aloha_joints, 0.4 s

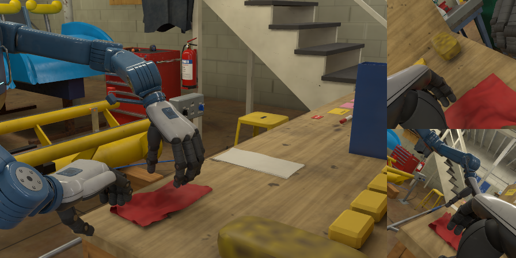R joints -25 108 -22 92 21 58 49, 555 -565 925, 24 44 -86, 43 75 51, 60, tips 21 26 176, 30 107 178, 6 107 178, -17 108 173, -39 110 155. L joints 80 -10 -89 66 62 -54 31, 723 -392 931, -1 -2 -100, -63 77 -1, 97, tips 17 15 175, 29 -104 178, 6 -104 178, -18 -105 172, -39 -108 155. Torso joints 380. Camera 681 -1381 1345, 10 96 -28, 99 -11 -1
[1.394, -0.174, -1.555, 1.147, 1.086, -0.945, 0.546, 0.71, 0.017, 0.015, 0.175, 0.029, -0.104, 0.178, 0.006, -0.104, 0.178, -0.018, -0.105, 0.172, -0.039, -0.108, 0.155, -0.428, 1.881, -0.391, 1.606, 0.364, 1.020, 0.848, 0.44, 0.021, 0.026, 0.176, 0.030, 0.107, 0.178, 0.006, 0.107, 0.178, -0.017, 0.108, 0.173, -0.039, 0.110, 0.155, 0.380]

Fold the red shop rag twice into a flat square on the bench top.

[1.388, -0.096, -1.527, 1.111, 1.162, -0.913, 0.373, 0.72, 0.017, 0.015, 0.175, 0.029, -0.104, 0.178, 0.006, -0.103, 0.178, -0.018, -0.105, 0.172, -0.039, -0.107, 0.155, -0.429, 1.880, -0.390, 1.605, 0.363, 1.020, 0.848, 0.43, 0.022, 0.026, 0.176, 0.030, 0.106, 0.178, 0.006, 0.107, 0.178, -0.017, 0.108, 0.173, -0.039, 0.110, 0.155, 0.380]
